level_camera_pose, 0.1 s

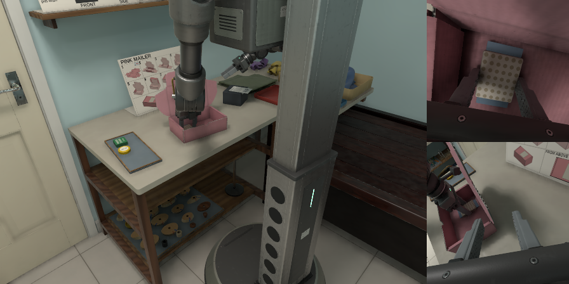R 43 469 1426, -83 53 -19, -16 9 98, 44. L -140 655 1221, -9 98 15, 85 0 52, 55. Base. Camera 676, -2 52 86, 100 3 0
R511617606417553481484509598044 L465664555491598515585500552055 B500500500

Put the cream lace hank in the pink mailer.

R511617607 L465665555491598515585500552069
